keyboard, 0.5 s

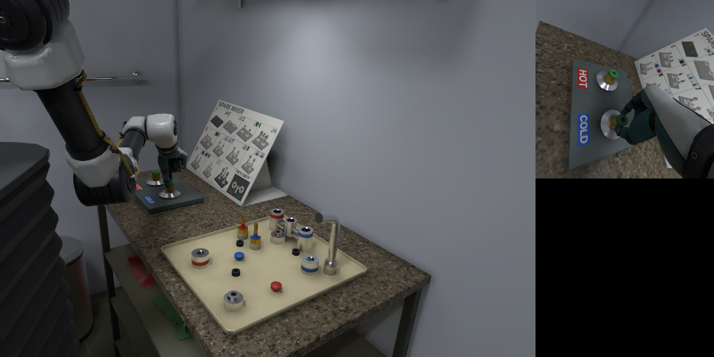R -288 441 1095, 0 100 0, -2 0 100, 10, tips 16 29 124, 16 63 126, 7 45 63, -11 43 56, -22 41 51. Base. Camera 512, 2 36 93, 100 -5 0

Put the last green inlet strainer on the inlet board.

> z13 thumb -2 -15 2 index -1 19 2 middle 0 -1 4 ring 1 -3 3 little 0 -1 3
